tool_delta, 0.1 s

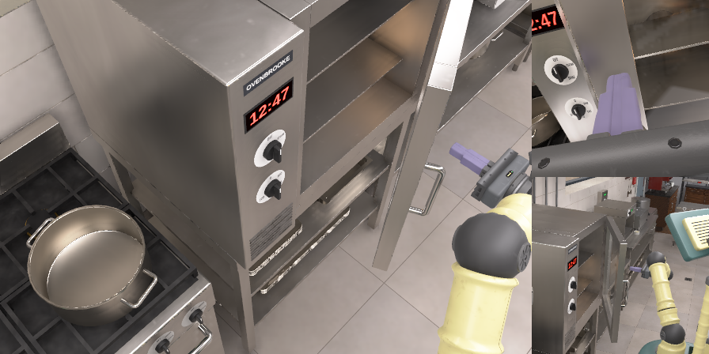R 360 907 684, -71 1 70, 70 0 71, 0. Camera 1447, -1 82 57, 100 2 0

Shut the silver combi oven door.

R500502501500501500501
